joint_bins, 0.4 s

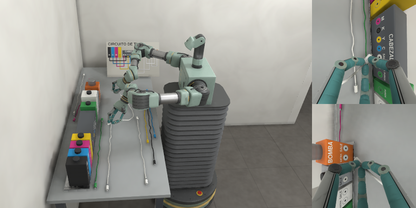R joints 95 35 -107 117 91 -117 -21, 553 -232 92, 52 -38 -77, -63 44 -64, 8, tips 0 -20 147, 7 -2 145, -8 -2 143. L joints 98 21 -111 109 95 -113 -18, 568 144 94, 53 36 -77, 64 43 64, 9, tips 0 20 147, 9 -1 142, -9 -1 142. Torso joints 345. Base. Camera 468 1548 1181, -10 -82 -56, -99 9 4

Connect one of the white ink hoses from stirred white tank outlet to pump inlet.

111 154 145 127 82 179 40 11 128 128 128 128 128 128 128 128 128 113 98 144 102 103 145 84 0 128 128 128 128 128 128 128 128 128 128 128 128 128
